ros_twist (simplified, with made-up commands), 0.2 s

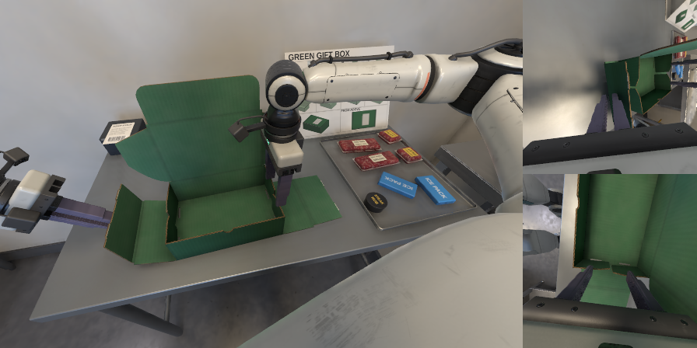R 414 -215 91, 2 0 -100, 98 -21 2, 78. L 501 152 75, -14 -63 -76, -16 -75 65, 12. Base. Head -27 47. Camera 138 -34 491, 61 -31 -73, -46 -89 0

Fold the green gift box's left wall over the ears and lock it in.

right_twist: {linear: {x: 0.000, y: 0.000, z: 0.000}, angular: {x: 0.00, y: 0.00, z: 0.00}}
right_gripper: {position: 0.080}
left_twist: {linear: {x: -0.016, y: -0.081, z: 0.076}, angular: {x: 0.16, y: -0.05, z: 0.00}}
left_gripper: {position: 0.041}
cmd_vel: {linear: {x: 0.000, y: 0.000}, angular: {z: 0.00}}
head: {pan: 0.00, tilt: 0.00}
